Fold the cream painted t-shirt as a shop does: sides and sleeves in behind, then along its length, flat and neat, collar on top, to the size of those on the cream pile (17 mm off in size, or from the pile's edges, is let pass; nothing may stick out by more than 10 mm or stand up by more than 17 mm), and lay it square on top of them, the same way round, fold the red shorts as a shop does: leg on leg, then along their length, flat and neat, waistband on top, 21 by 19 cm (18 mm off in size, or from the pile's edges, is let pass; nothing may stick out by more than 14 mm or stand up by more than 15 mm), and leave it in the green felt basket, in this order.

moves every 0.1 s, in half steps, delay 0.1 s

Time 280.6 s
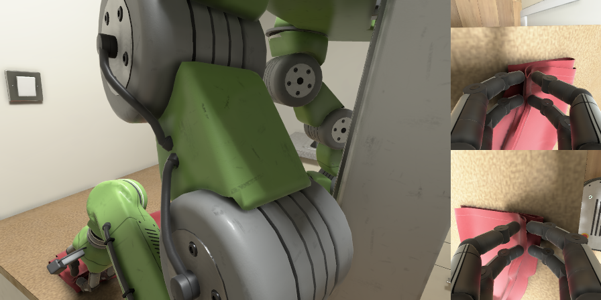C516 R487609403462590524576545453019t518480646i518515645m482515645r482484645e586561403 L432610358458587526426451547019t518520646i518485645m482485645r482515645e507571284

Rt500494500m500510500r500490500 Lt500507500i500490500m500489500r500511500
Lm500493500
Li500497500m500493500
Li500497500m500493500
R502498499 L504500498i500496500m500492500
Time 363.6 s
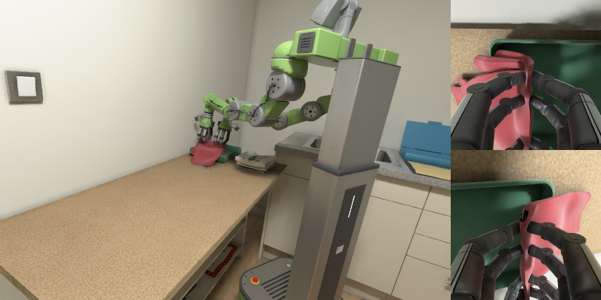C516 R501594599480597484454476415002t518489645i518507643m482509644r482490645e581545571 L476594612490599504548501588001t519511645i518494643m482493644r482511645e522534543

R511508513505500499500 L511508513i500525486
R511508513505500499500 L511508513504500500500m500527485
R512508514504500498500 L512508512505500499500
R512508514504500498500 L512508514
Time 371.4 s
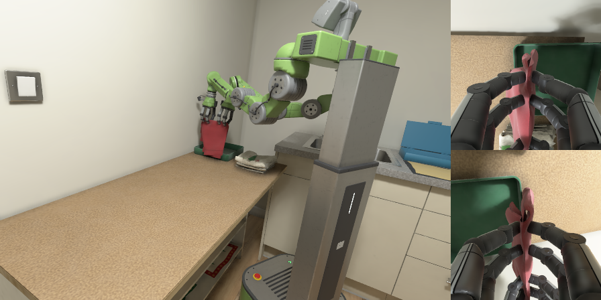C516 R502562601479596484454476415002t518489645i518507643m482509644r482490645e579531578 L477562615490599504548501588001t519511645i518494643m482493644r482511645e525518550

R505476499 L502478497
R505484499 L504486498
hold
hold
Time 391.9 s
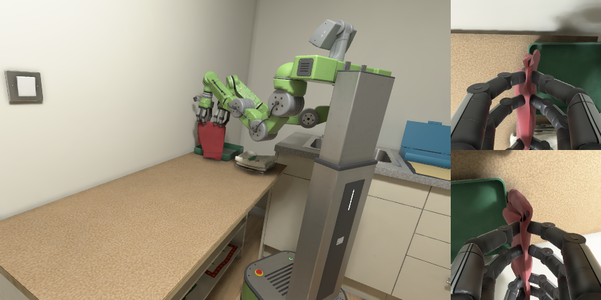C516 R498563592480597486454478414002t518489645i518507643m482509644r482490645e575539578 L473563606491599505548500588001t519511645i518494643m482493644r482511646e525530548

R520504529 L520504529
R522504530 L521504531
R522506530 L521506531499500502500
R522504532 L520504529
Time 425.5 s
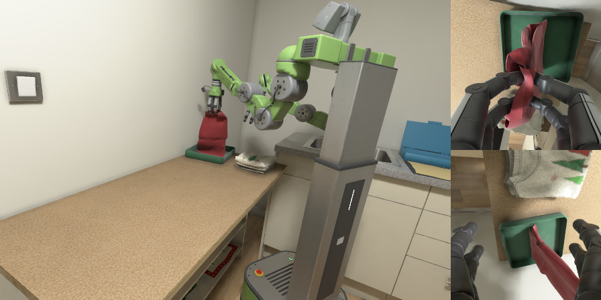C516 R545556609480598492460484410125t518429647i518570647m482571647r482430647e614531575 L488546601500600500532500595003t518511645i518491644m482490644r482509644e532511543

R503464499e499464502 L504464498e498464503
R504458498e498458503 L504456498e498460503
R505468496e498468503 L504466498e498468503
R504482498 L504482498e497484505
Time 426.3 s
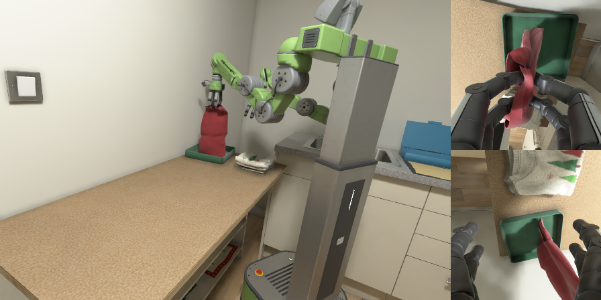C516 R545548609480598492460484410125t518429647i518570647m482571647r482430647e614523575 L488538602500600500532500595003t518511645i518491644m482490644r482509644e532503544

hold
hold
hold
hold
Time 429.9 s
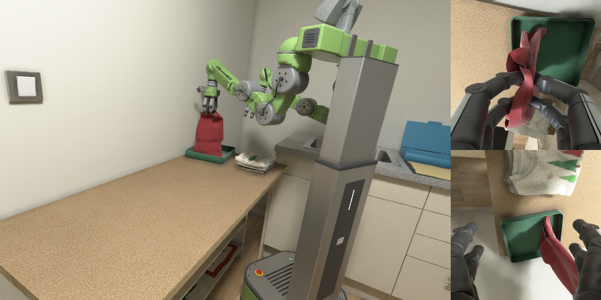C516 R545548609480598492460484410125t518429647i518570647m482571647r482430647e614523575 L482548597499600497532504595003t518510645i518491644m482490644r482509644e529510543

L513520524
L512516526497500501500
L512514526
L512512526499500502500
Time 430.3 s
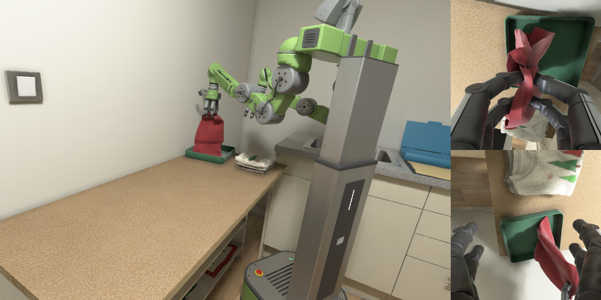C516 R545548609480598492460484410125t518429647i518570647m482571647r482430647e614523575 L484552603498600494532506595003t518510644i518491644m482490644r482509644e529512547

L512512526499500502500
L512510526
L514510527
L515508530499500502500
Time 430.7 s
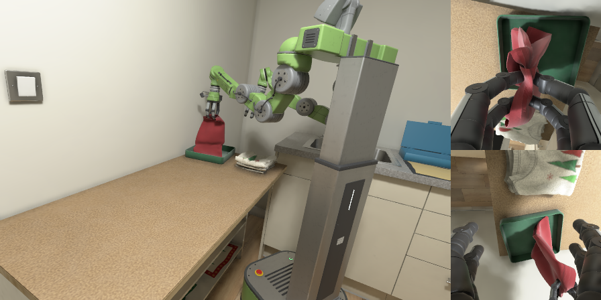C516 R545548609480598492460484410125t518429647i518570647m482571647r482430647e614523575 L486555609498600493532507595003t518510644i518491644m482490644r482509644e530514551

L513506529
L513506529
L514508527500500500500e499508525
Re498498503 L514506527e498508527
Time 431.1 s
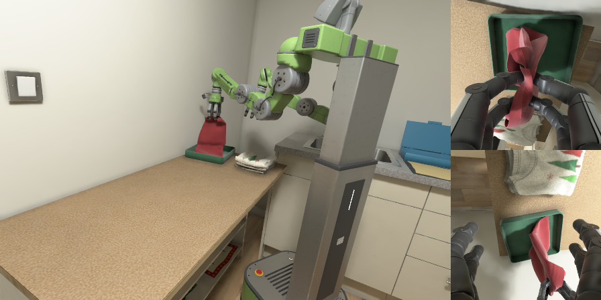C516 R545548609479598492460484410125t518429647i518570647m482571647r482430647e614523575 L488557615497600492532508594003t518510644i518491644m482490645r482509644e530514556

L514504527
L513502524
L511502521499500502500
L510500515
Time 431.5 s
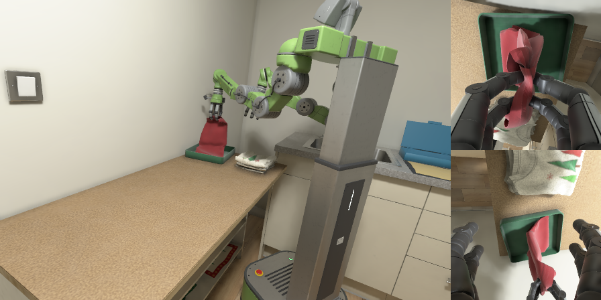C516 R545548609480598492460484410125t518429647i518570647m482571647r482430647e614523575 L490559620497600492532509594003t518510644i518491644m482490645r482509644e530514561

L509498512
L505500508
L504498505
hold
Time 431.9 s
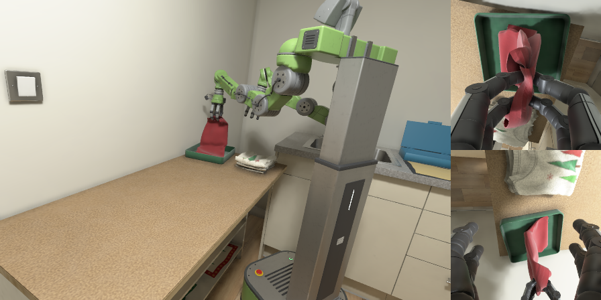C516 R545548609480598492460484410125t518429647i518570647m482571647r482430647e614523575 L491559623497600491532509594003t518510644i518491644m482490645r482508644e530514562

hold
L502498497
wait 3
L503498499
L504496500
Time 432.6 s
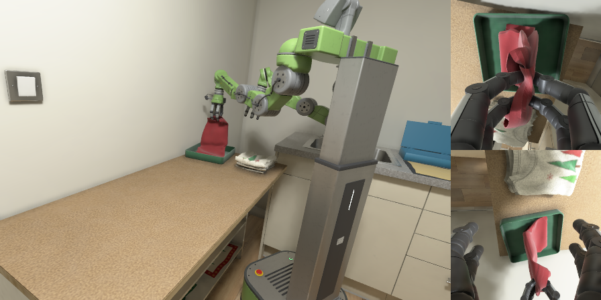C516 R545548609480598492460484410125t518429647i518570647m482571647r482430647e614523575 L491559623497600492532509594003t518510644i518491644m482490645r482509644e530514562

L507494504
L506494509
L507494511
L508492514
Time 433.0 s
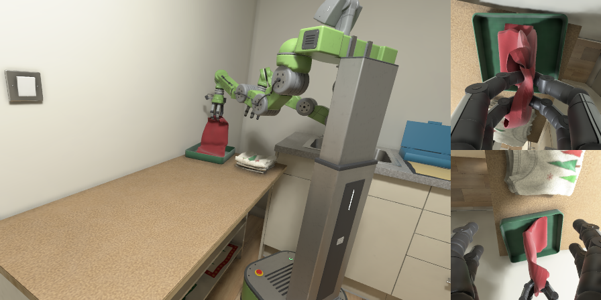C516 R545548609480598492460484410125t518429647i518570647m482571647r482430647e614523575 L491558625497600491532509594003t518510644i518491644m482490645r482509644e530513564

L508492514
L508492514
L507494511
L508492510
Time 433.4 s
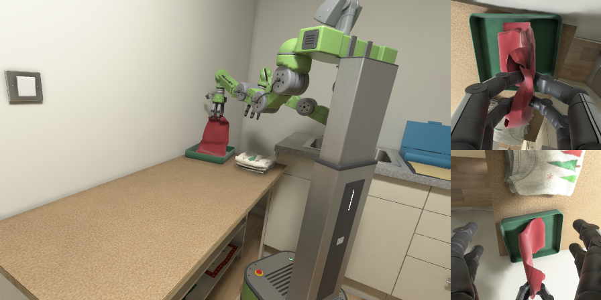C516 R545548609480598492460484410125t518429647i518570647m482571647r482430647e614523575 L492558628497600491532509594003t518510644i518491644m482490645r482509644e530511567

L506494506
hold
hold
L504498498
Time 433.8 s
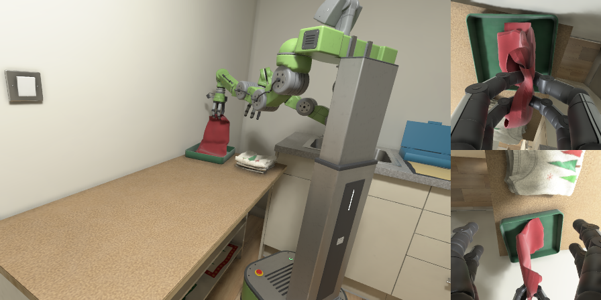C516 R545548609480598492460484410125t518429647i518570647m482571647r482430647e614523575 L493557630497600491532509594003t518510644i518491644m482490645r482509644e530510567

hold
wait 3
L500496496
L501494494
L501490491
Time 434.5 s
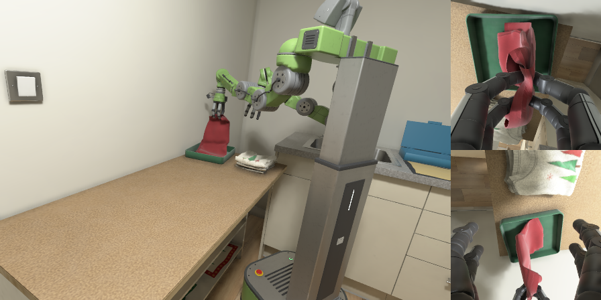C516 R545548609480598492460484410125t518429647i518570647m482571647r482430647e614523575 L493557630497600492532509594003t518510644i518491644m482490645r482509644e530510567

L502488489
L501482487502500501500
L500480484
L498478480502500501500
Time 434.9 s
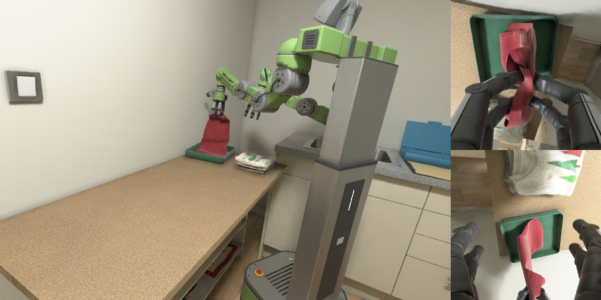C516 R545548609480598492460484410125t518429647i518570647m482571647r482430647e614523575 L492554627496600493532508594003t518510644i518491644m482490645r482509644e530509565

L496476479
L497472475502500501500
L494470471503500499500
L493468465504500500500
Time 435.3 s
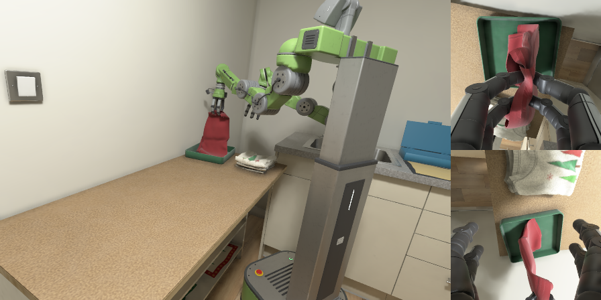C516 R545548609480598492460484410125t518429647i518570647m482571647r482430647e614523575 L491549623496600494532507595003t518510644i518491644m482490645r482509644e530508561

L493468461
L493466458503500502500
L494466456
L491468453503500502500
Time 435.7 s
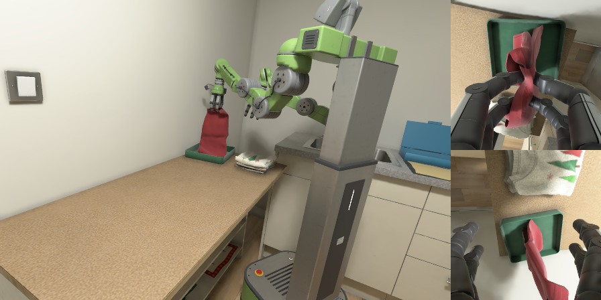C516 R545548609480598492460484410125t518429647i518570647m482571647r482430647e614523575 L489543616495600498532504595003t518511645i518491644m482490645r482509644e531506556

L492474451
L492482448502500501500
L491490450503500499500
L489496449503500499500
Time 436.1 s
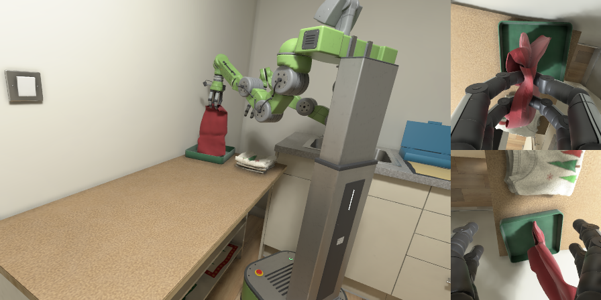C516 R545548609480598492460484410125t518429647i518570647m482571647r482430647e614523575 L487539605494600501532501595003t518511645i518492644m482490645r482509644e532505546

L489498449
L490498454500500500500
L492498460
L493502465
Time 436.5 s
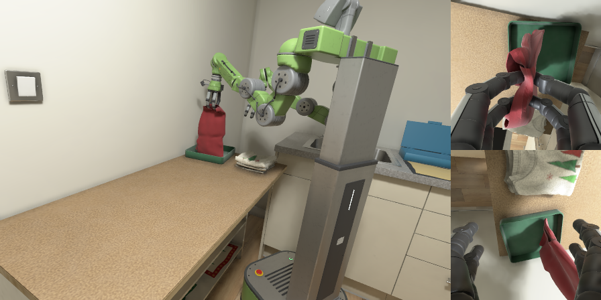C516 R545548609480598492460484410125t518429647i518570647m482571647r482430647e614523575 L484539596494600502532500595003t518511645i518492644m482490645r482509644e533506539

L495504469
L496506472
L496504476
L497504482
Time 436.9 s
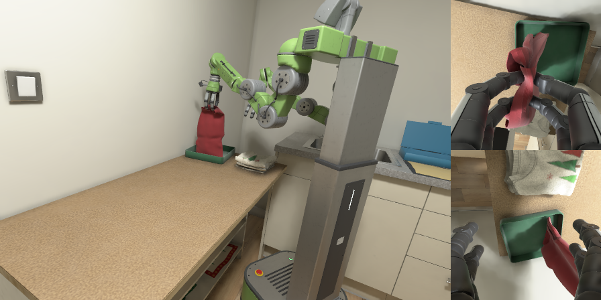C516 R545548609480598492460484410125t518429647i518570647m482571647r482430647e614523575 L483540590494600502532500595003t518511645i518492644m482490645r482509644e533508536

L499502486
L500502488
L501500494
L502498497
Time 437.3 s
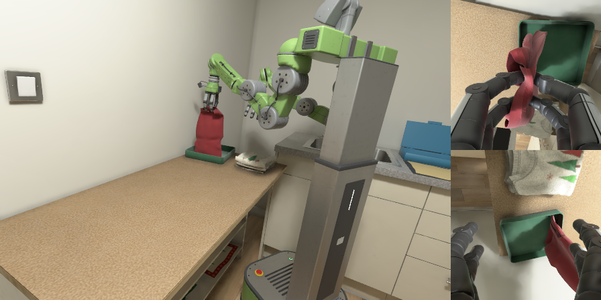C516 R545548609480598492460484410125t518429647i518570647m482571647r482430647e614523575 L482541588494600502532500595003t518511645i518492644m482490645r482509644e534508534

hold
hold
hold
hold
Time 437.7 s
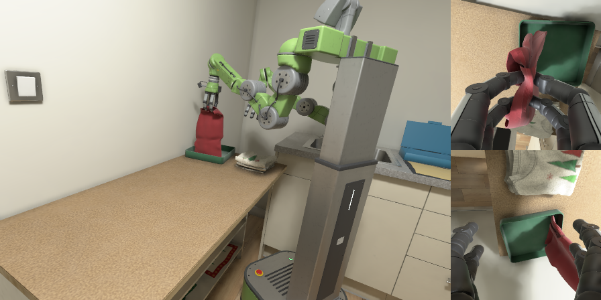C516 R545548609480598492460484410125t518429647i518570647m482571647r482430647e614523575 L482541588494600501532501595003t518511645i518492644m482490645r482509644e534508534

hold
hold
hold
hold
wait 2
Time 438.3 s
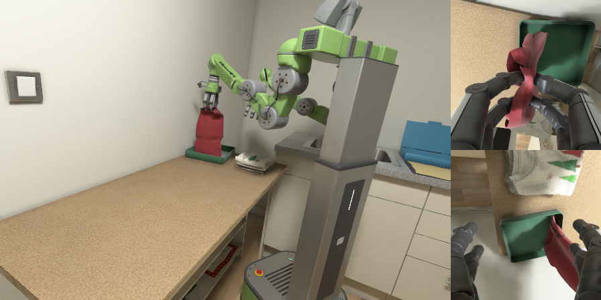C516 R545548609480598492460484410125t518429647i518570647m482571647r482430647e614523575 L482541588494600501532501595003t518511645i518492644m482490645r482509644e534508534

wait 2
R503496499 L503494499
R503482499e498486503 L503482499e497496505
R503472499e498474503 L503470499e497486505
R504468498e498470503 L504466498e498476503
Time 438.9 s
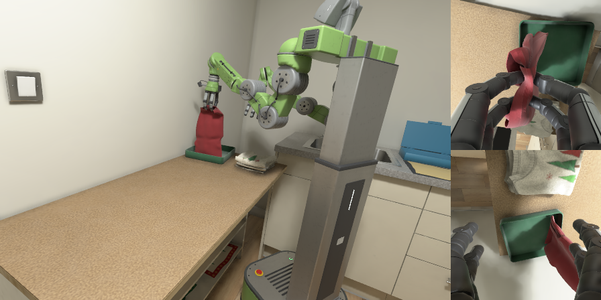C516 R545545609479598492460484410125t518429647i518570647m482571647r482430647e614520575 L482538588494600501532501595003t518511645i518492644m482490645r482509644e533507535

R504472498e498474503 L504470498e499472502
R504472498e498474503 L504472498e499474502
R503472499e498474503 L503470499e498474503
R503482499e498482503 L503480499e499482502
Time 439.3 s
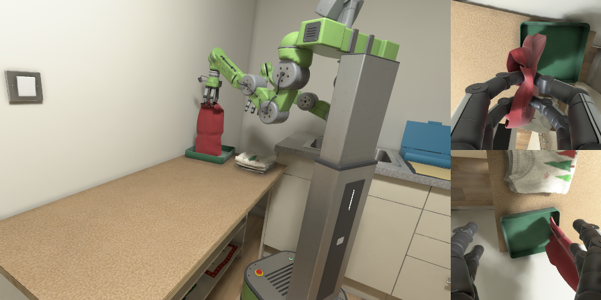C516 R545539609480598492460484410125t518429647i518570647m482571647r482430647e614515575 L482532588494600501532501595003t518511645i518492644m482490645r482509644e533501535

Re496494502
Re498498503 Le499500502
hold
hold
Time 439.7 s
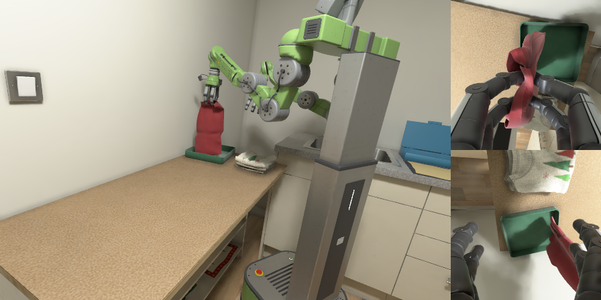C516 R545538609480598492460484410125t518429647i518570647m482571647r482430647e614514575 L482532588494600501532501595003t518511645i518492644m482490645r482509644e533500535

R504498498
hold
hold
hold
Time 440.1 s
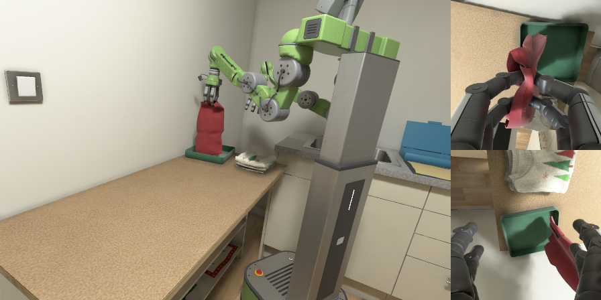C516 R545538609480598492460484410125t518429647i518570647m482571647r482430647e614514575 L482532588494600501532501595003t518511645i518492644m482490645r482509644e533500535

hold
hold
hold
hold
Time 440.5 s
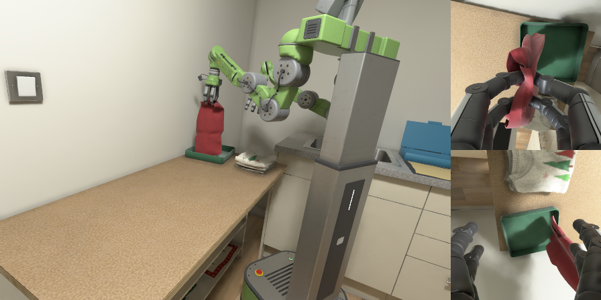C516 R545538609480598492460484410125t518429647i518570647m482571647r482430647e614514575 L482532588494600501532501595003t518511645i518492644m482490645r482509644e533500535

hold
hold
hold
hold
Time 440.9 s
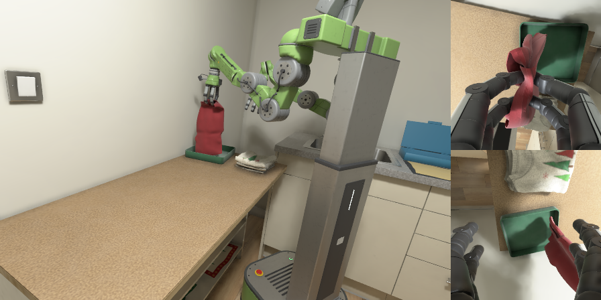C516 R545538609480598492460484410125t518429647i518570647m482571647r482430647e614514575 L482532588494600501532501595003t518511645i518492644m482490645r482509644e533500535

hold
hold
hold
hold
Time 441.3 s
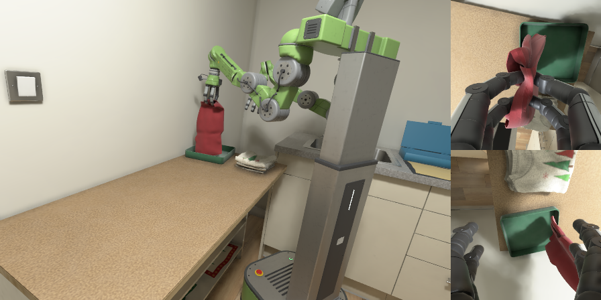C516 R545538609480598492460484410125t518429647i518570647m482571647r482430647e614514575 L482532588494600501532501595003t518511645i518492644m482490645r482509644e533500535

hold
hold
hold
hold
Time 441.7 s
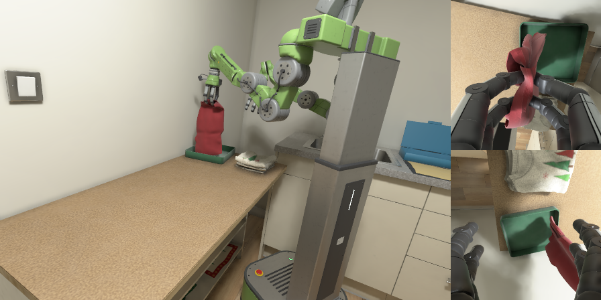C516 R545538609480598492460484410125t518429647i518570647m482571647r482430647e614514575 L482532588494600501532501595003t518511645i518492644m482490645r482509644e533500535

hold
hold
hold
hold
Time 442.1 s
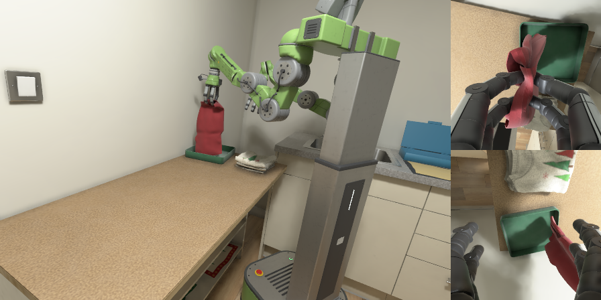C516 R545538609480598492460484410125t518429647i518570647m482571647r482430647e614514575 L482532588494600501532501595003t518511645i518492644m482490645r482509644e533500535

hold
L504496498502498501500
hold
L502498497499494502500
L502498497496490502500
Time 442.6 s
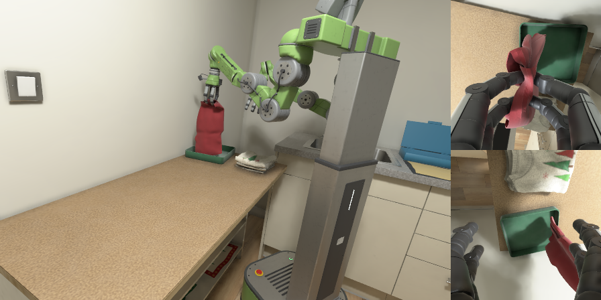C516 R545538609480598492460484410125t518429647i518570647m482571647r482430647e614514575 L482531588493600502530500595003t518511645i518492644m482490645r482509644e533500534

L501498494495488501500
L501496494495486501500
L501496494495484501500
L501498494495484501500
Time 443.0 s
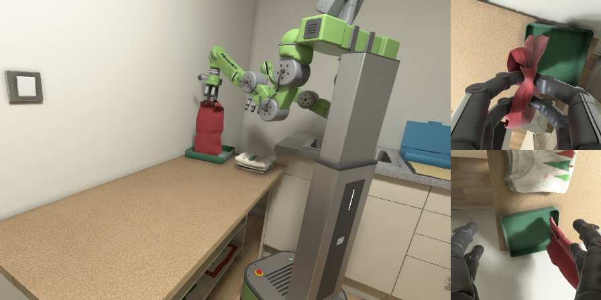C516 R545538609480598492460484410125t518429647i518570647m482571647r482430647e614514575 L481531587493600497520504598003t518511645i518491644m482490645r482509644e533499535

L501500494497486501500
L500500496499490502500
L500500496499492502500
hold
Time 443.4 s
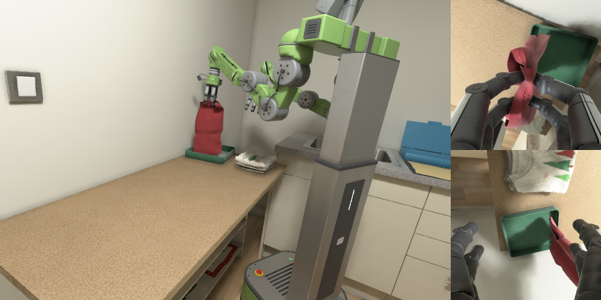C516 R545538609480598492460484410125t518429647i518570647m482571647r482430647e614514575 L481532586492600495512506599003t518511645i518491644m482490645r482508644e533498535

L504498500
L507498504
L508498510
L510500515498498499500
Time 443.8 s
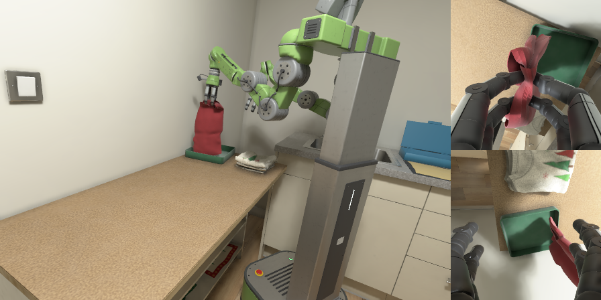C516 R545538609480598492460484410125t518429647i518570647m482571647r482430647e614514575 L481532587492600495512506599003t518511645i518491644m482490645r482508644e533498536

L513502522
L514508527
L513512529
L513516529
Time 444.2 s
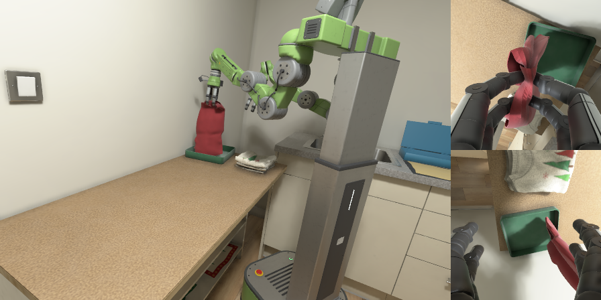C516 R545538609480598492460484410125t518429647i518570647m482571647r482430647e614514575 L483534592493600493511507599003t518510644i518491644m482490645r482508644e533499540

L512520526
L513526522
L510530518
L508532517
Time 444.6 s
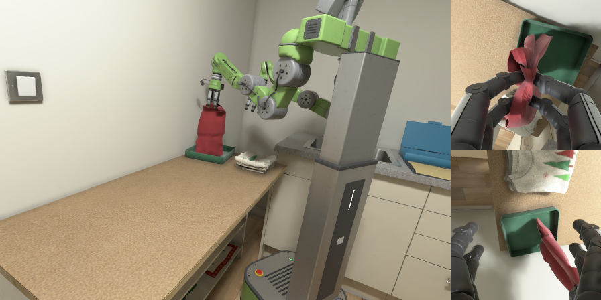C516 R545538609480598492460484410125t518429647i518570647m482571647r482430647e614514575 L485539598493600493511507599003t518510644i518491644m482490645r482508644e533504543

L508534514502502501500
L508534514
L508532514500502500500e501520510
L510530518500504500500e501510510
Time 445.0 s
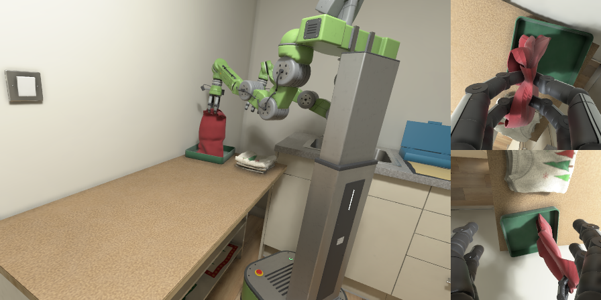C516 R545538609480598492460484410125t518429647i518570647m482571647r482430647e614513575 L486547601493600494512507599003t518510644i518491644m482490645r482508644e533509545

L511528521500506500500e503510511
L512526523500506500500
L512522526500508500500
L513520529501510503500
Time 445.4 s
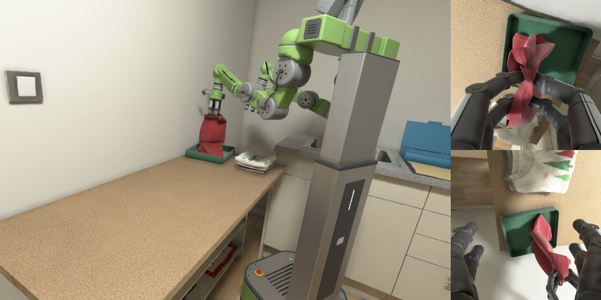C516 R545538609480598492460484410125t518429647i518570647m482571647r482430647e614514575 L488553606493600493517508598003t518510644i518491644m482490645r482508644e533512548

L514516532501510503500
L514512532500510500500
L514508534500508500500
L514508534500508500500
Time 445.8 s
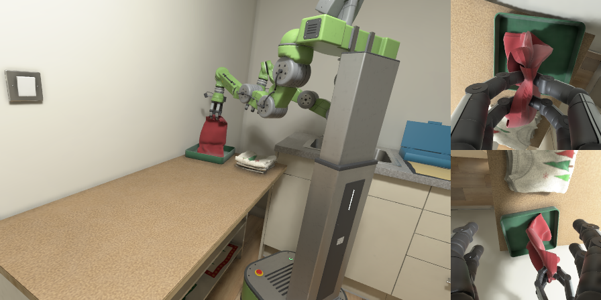C516 R545538609480598492460484410125t518429647i518570647m482571647r482430647e614514575 L490556613492599493524508597003t518510644i518491644m482490645r482508644e533513553

L513508533500508500500
L515508533500508500500
L514508532500506500500
L513508529502506501500
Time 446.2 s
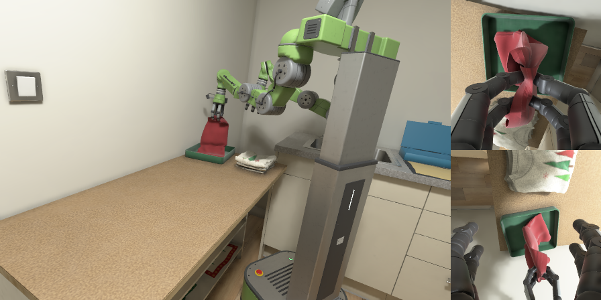C516 R545538609480598492460484410125t518429647i518570647m482571647r482430647e614514575 L492558621492599493529509595003t518510644i518491644m482490645r482508644e534512558

L512504523
L510502518502504501500
L507500511
L506502506
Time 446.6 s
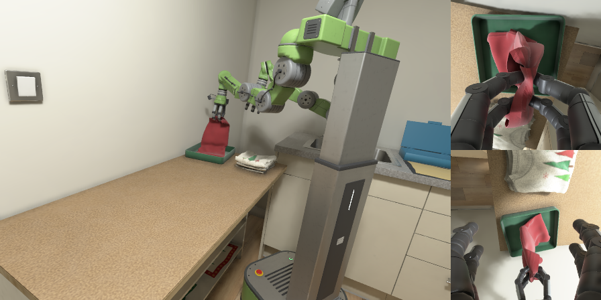C516 R545538609479598492460484410125t518429647i518570647m482571647r482430647e614514575 L494560625492599493532509594003t518510644i518491644m482490645r482508644e534511561

hold
hold
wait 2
L503496499501502498500
L503498502
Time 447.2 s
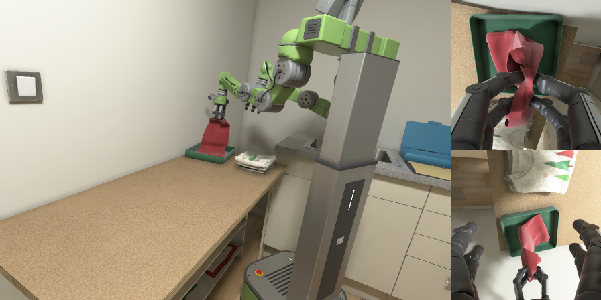C516 R545538609480598492460484410125t518429647i518570647m482571647r482430647e614514575 L494560626491599494532509594003t518510645i518491644m482490645r482508644e534512561

L503498507501502498500
L505500510501504498500
L508500514501506498500
L511502516501508498500
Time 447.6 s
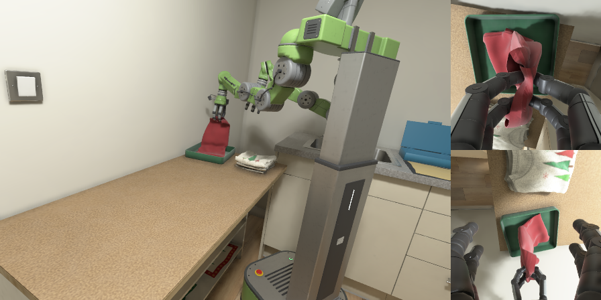C516 R545538609480598492460484410125t518429647i518570647m482571647r482430647e614514575 L494560628493600495534508594003t518510645i518491644m482490645r482509644e534511562

L512502519501510498500
L511502521501510498500
L509504520502508497500
L508504517502508497500
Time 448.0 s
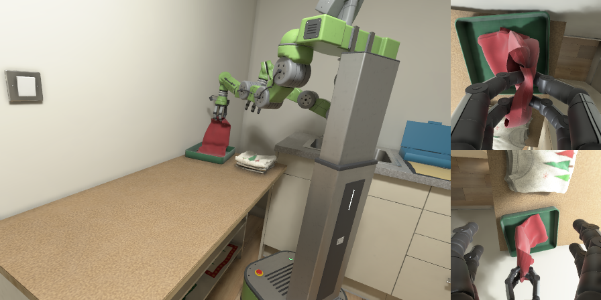C516 R545538609479598492460484410125t518429647i518570647m482571647r482430647e614514575 L496561633495600495541507591003t518510645i518491644m482490645r482509644e533509566

L508504514
L507502511501506498500
L505502508
L503500502
